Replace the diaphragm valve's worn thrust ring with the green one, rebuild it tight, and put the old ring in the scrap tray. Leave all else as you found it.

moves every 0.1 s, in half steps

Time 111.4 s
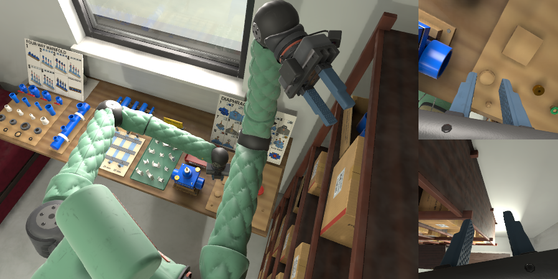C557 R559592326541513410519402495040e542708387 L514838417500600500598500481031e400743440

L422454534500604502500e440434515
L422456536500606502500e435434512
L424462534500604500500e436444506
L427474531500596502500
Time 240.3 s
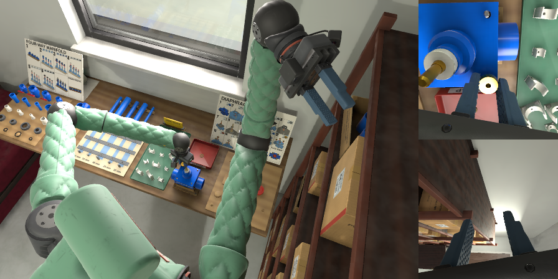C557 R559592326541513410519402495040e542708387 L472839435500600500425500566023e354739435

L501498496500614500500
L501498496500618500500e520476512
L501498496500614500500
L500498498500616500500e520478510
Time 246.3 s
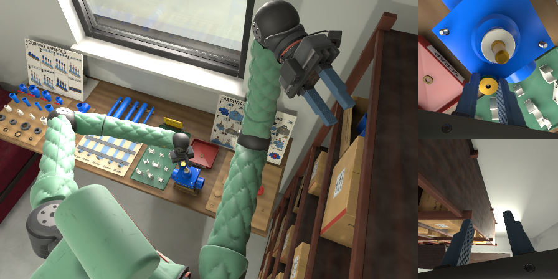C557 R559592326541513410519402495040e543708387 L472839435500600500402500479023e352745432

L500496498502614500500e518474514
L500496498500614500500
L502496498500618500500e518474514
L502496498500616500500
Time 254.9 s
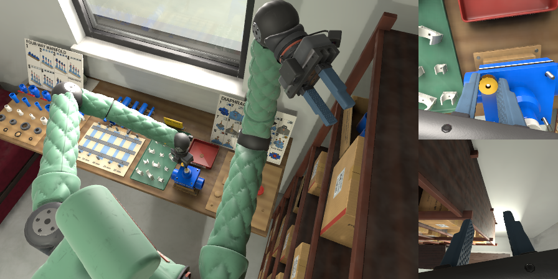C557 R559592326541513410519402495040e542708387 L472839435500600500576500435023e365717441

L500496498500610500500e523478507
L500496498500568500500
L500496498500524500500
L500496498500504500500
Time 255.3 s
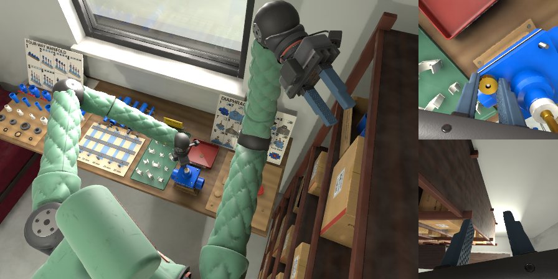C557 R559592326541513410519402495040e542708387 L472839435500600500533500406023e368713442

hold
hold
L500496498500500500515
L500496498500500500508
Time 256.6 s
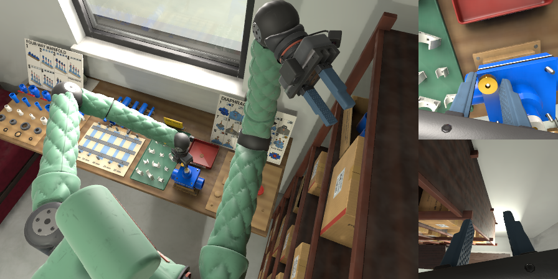C557 R559592326541513410519402495040e542708387 L472839435500600500577500436031e365717441

L500498498502384500500
L501498496500384500500e491530496
L501498496500384500500
L503496496500386500500
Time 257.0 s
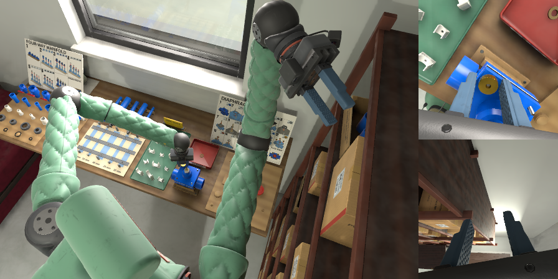C557 R559592326541513410519402495040e542708387 L472839435500600500600500505031e362722440

L500496498500384500500e493530495
L500498498500386500500
L500498498502384500500
L499498496502384500500e497532493
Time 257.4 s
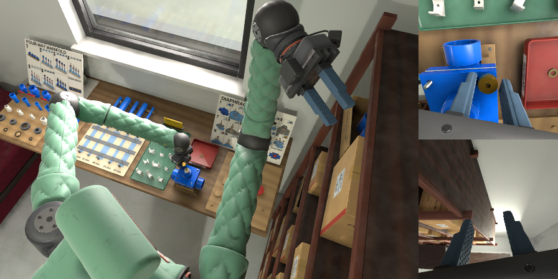C557 R559592326541513410519402495040e542708387 L472839435500600500552500585031e359729439

L501496496500386498500
L502496498500386498500e499530494
L501500496500384500500
L500498498500384500500e499530494
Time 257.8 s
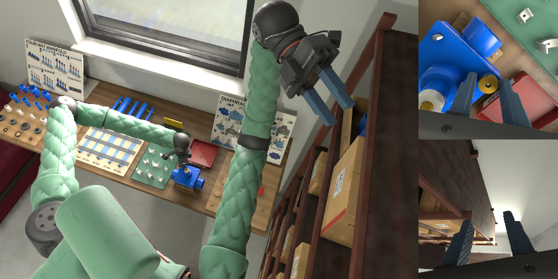C557 R559592326541513410519402495040e543708387 L472839435500600500471500596031e356734437

L499498496500382500500
L500496498502384500500
L501498496500386500500e502532492
L503496496500384500500
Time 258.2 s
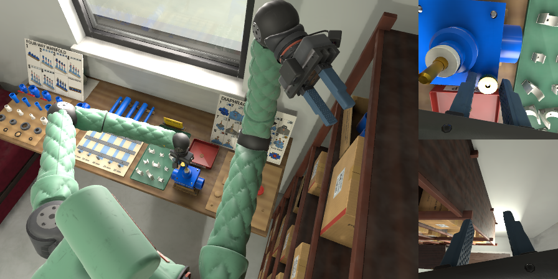C557 R559592326541513410519402495040e543708387 L472839435500600500409500540031e354740435

L502496498500384500500e501526494
L501498496500386500500
L500498498500384500500
L500498498500384500500e500532490
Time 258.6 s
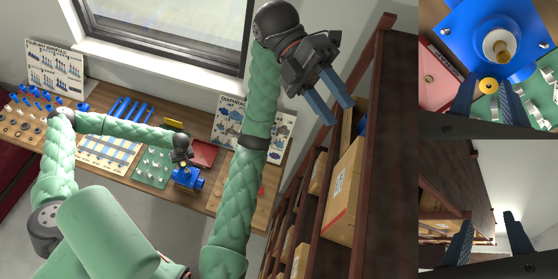C557 R559592326541513410519402495040e543708387 L472839435500600500409500458031e352746432

L500498498500386500484
L501496496500424500500
L501498496500468502500
hold
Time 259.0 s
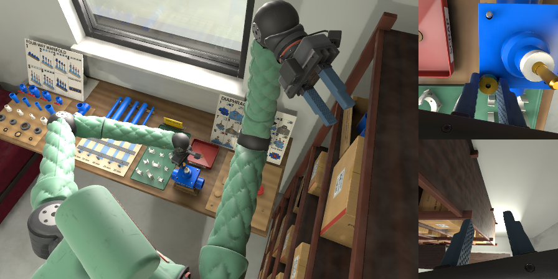C557 R559592326541513410519402495040e543708387 L472839435501600500446500416024e351750431

L500498498500504500500
L500498498500540500500
L500498498500584500500e516482511
L500498498502608500500
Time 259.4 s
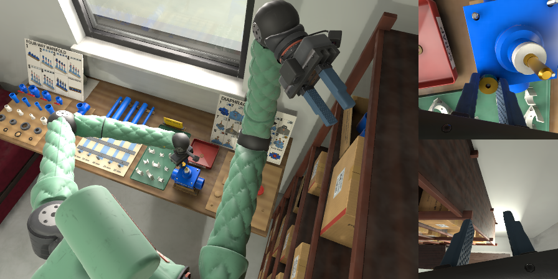C557 R559592326541513410519402495040e543708387 L472839435500600500424500435024e351748432

L500498498502616500500e519470516
L500498498500616500500
L500498498500616500500
L500498498502614500500e518478512
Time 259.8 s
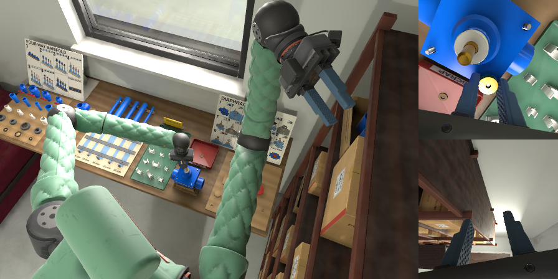C557 R559592326541513410519402495040e543708387 L472839435500600500401500515023e353741434

L500498498502614500500
L500498498500618500500
L500498498500618500500e520474512
L500498498500616500500
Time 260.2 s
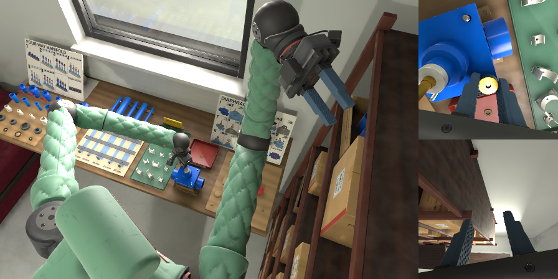C557 R559592326541513410519402495040e542708387 L472839435500600500446500584023e356735436

L500498498500616500500
L501498496500616500500e518480510
L501498496500616500500
L501498496500616500500e522476510
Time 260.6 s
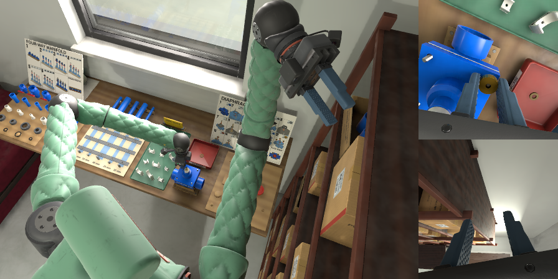C557 R559592326541513410519402495040e542708387 L472839435500600500528500596023e358730438

L501498496500614500500
L501498496500614500500
L501498496500616500500e523480508
L501498496500616500500
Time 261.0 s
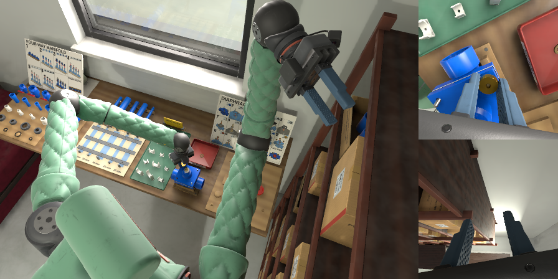C557 R559592326541513410519402495040e542708387 L472839435500600500591500542023e361724440

L501498496500616500500
L501498496500616500500e521478508
L501498496500616500500
L501498496500616500500
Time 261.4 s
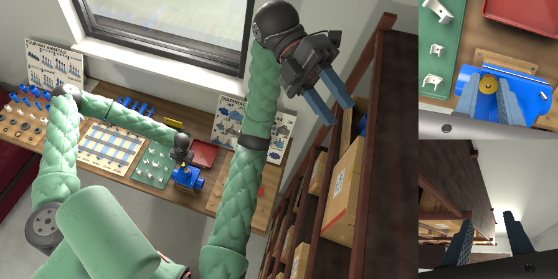C557 R559592326541513410519402495040e542708387 L472839435500600500591500459023e364719441

L500498498500616500500e525480507
L500498498500618500500
L500498498500586500500
L500498498500542500500
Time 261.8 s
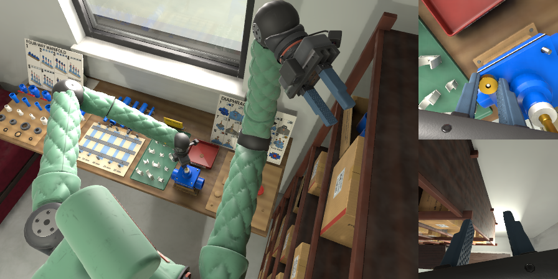C557 R559592326541513410519402495040e542708387 L472839435500600500536500407023e367714442

hold
hold
L500498498500498500515
L501498496500498500507
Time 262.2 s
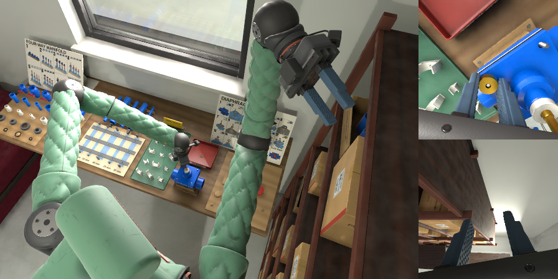C557 R559592326541513410519402495040e542708387 L472839435500600500533500405023e367714442

hold
L503496496500472500500
L500496498502426500500e498516500
L500496498502394500500
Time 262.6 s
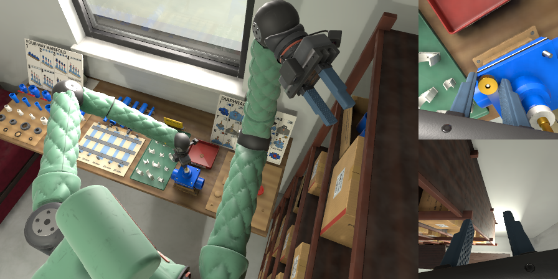C557 R559592326541513410519402495040e542708387 L472839435500600500555500416030e367715442

L501496496500384500500
L501496496500384500500e493528497
L500498498500386500500
L502498498500386500500
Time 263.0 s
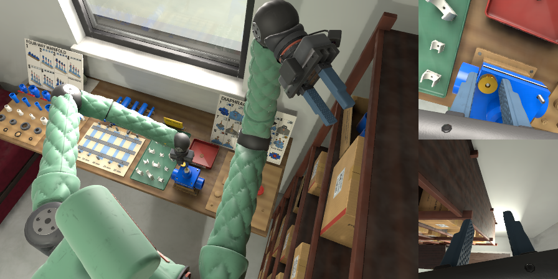C557 R559592326541513410519402495040e542708387 L472839435500600500599500486030e364720441

L499500496500384500500e491534494
L500496498502386498500
L500496498502384500500e495530495
L501498496500384500500
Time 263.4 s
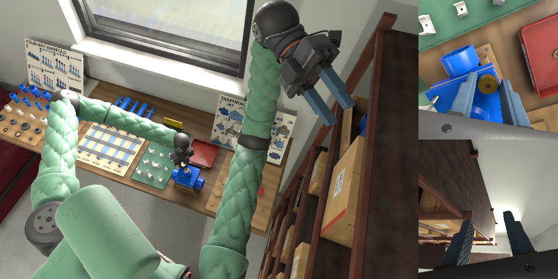C557 R559592326541513410519402495040e542708387 L472839435500600500576500565030e360726439

L501498496500382500500e497528495
L500498498500384498500
L502498498500386500500
L501498496500386500500e497532493
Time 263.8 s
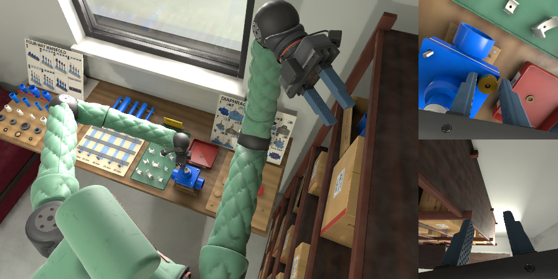C557 R559592326541513410519402495040e542708387 L472839435500600500510500599030e357732437

L501496496502384500500
L500496498502384500500
L500498498500382500500e498534491
L500498498500384500500
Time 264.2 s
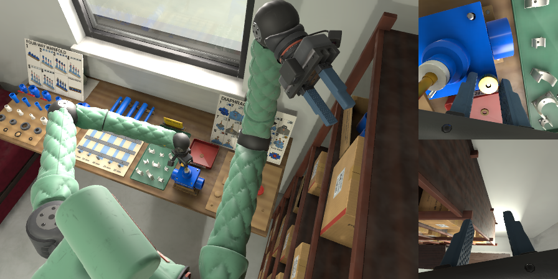C557 R559592326541513410519402495040e543708387 L472839435500600500425500566030e355738435

L500496498500384500500e499526494
L501498496500384500500
L501498496500386500500
L501498496500384500500e500534490
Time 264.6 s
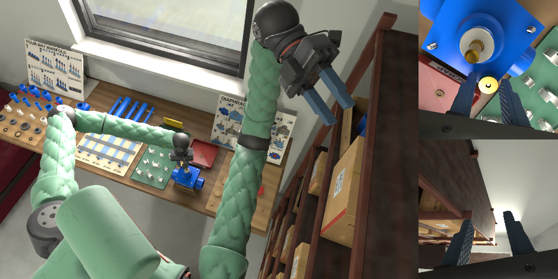C557 R559592326541513410519402495040e543708387 L472839435500600500401500487030e353744433

L502496498502384500500
L502496498502382500500e502528492
L501500496500404500484
L500496498500450500500
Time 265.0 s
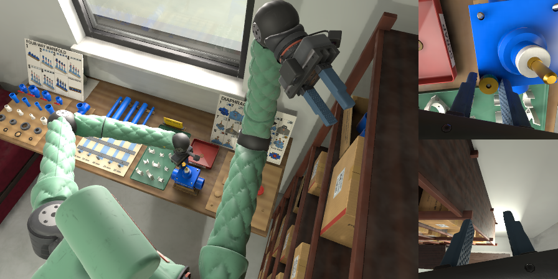C557 R559592326541513410519402495040e543708387 L472839435500600500440500420030e351749431

hold
hold
hold
hold
L500496498500522500500
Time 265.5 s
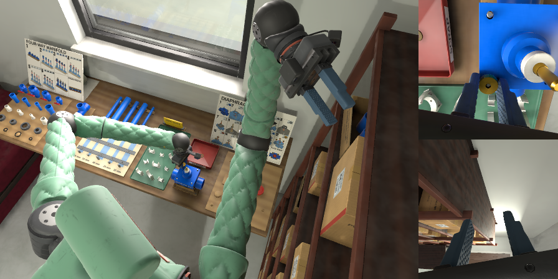C557 R559592326541513410519402495040e543708387 L472839435500600500446500416024e351749431

L501496496500566500500
L501496496500602500500e516476513
L501496496500614500500
L500496498500618500500
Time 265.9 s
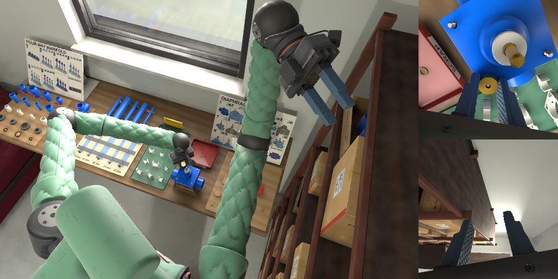C557 R559592326541513410519402495040e543708387 L472839435500600500411500455024e352745433

L500496498500616500500e518478512
L500496498500616500500
L501496496500616500500e520472514
L501496496500616500500
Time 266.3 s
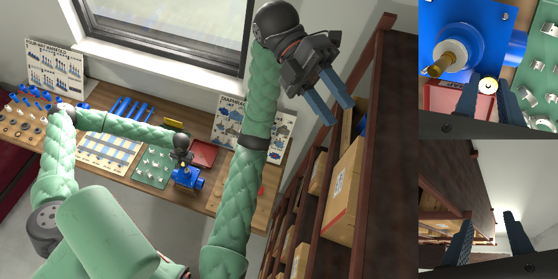C557 R559592326541513410519402495040e543708387 L472839435500600500411500546024e354739435

L501496496500618500500e520474512
L500496498500614500500
L500496498500616500500
L500496498500616500500e520478510
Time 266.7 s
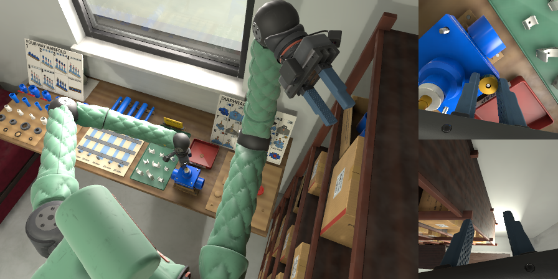C557 R559592326541513410519402495040e542708387 L472839435500600500478500598024e357734437

L500496498500614500500
L500496498500616500500e522476510
L500496498500614500500
L500496498500616500500e518476510
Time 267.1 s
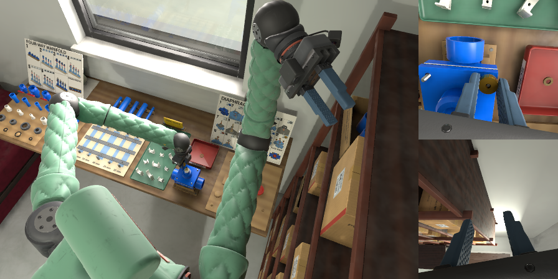C557 R559592326541513410519402495040e542708387 L472840435500600500558500582024e359728439

L501496496500618500500
L501496496500614500500e523478508
L501496496500614500500
L500496498500618500500
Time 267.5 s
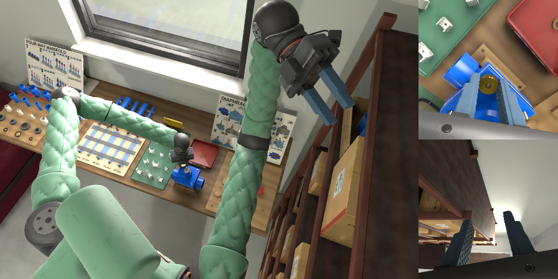C557 R559592326541513410519402495040e542708387 L472840435500600500600500509024e363722440

L500496498500616500500e521478508
L500496498500618500500
L501496496500616500500e527478507
L501496496500618500500
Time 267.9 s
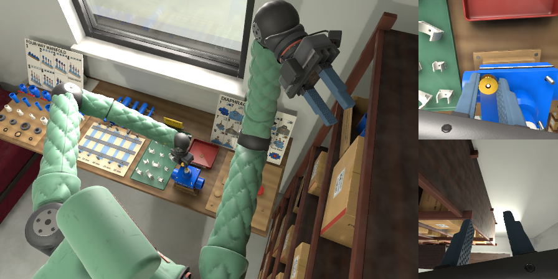C557 R559592326541513410519402495040e542708387 L472840435500600500574500432024e366717441

L500496498502606500500
L500496498502562500500
hold
L501496496500506500500
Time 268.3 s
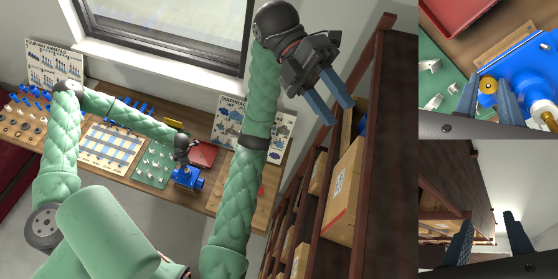C557 R559592326541513410519402495040e542708387 L472840435500600500535500406023e367714442

hold
hold
L500496498500502500514
L500496498500502500508
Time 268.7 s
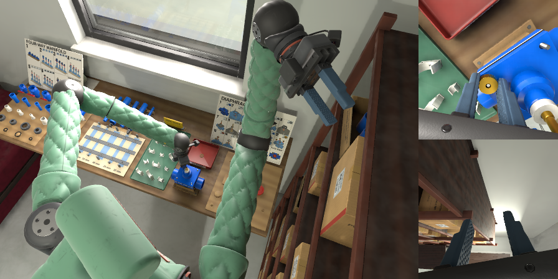C557 R559592326541513410519402495040e542708387 L472840435500600500534500406027e367714442

hold
hold
L501498496
hold
L501490496
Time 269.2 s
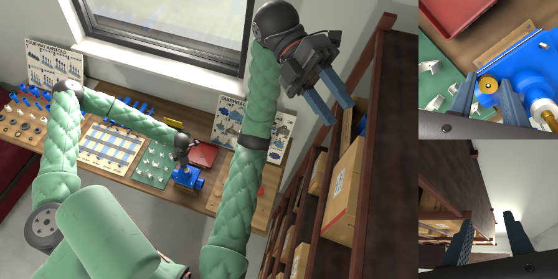C557 R559592326541513410519402495040e542708387 L472839435501600500533500406031e367714442

L500468498
L502450498500498500500e504476501
L511448498500492502500
L526458501500480502500
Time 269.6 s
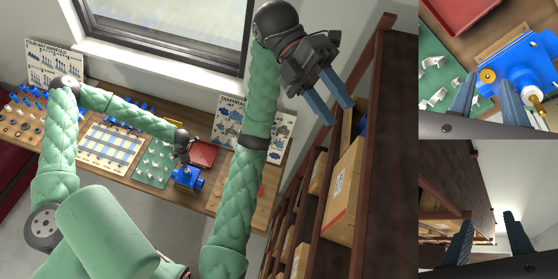C557 R558592326541513410519402495040e542708387 L473832435500600500535500406031e366709442

L552476504500460500500
L575492502502440500500
L590498487500426500500
L596504466500416500507e591530512
